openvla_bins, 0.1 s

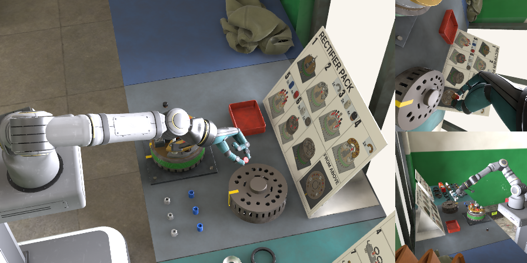R 114 66 1428, 60 78 21, 62 -61 50, 4, tips 13 28 104, 13 51 106, 6 37 55. Base. Camera 1279, -2 -65 -76

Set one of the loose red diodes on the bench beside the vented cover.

132 133 129 121 133 117 0 128 128 128 128 128 128 128 128 128 128 128 128
